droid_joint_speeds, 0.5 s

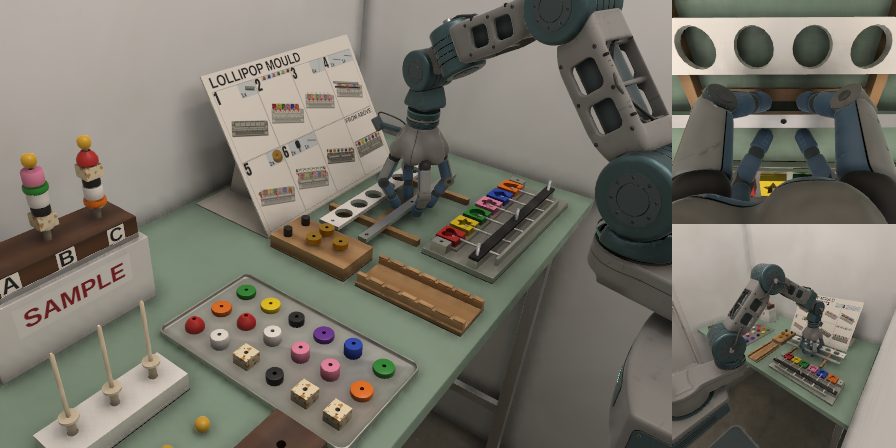R joints 11 5 36 93 0 51 118, 634 -149 876, 0 0 -100, -70 -72 0, 46, tips 0 -32 158, 33 0 157, 0 33 158, -33 0 158. Torso joints 585. Base. Camera 143 758 1434, 51 -68 -52, -79 -62 4

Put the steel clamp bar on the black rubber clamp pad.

[0.00, 0.00, 0.00, 0.00, 0.00, 0.00, 0.00, 0.79, 0.000, 0.015, 0.000, -0.014, 0.000, -0.001, 0.000, -0.013, 0.000, 0.014, 0.000, 0.000, 0.000, 0.000, 0.000, 0.000]
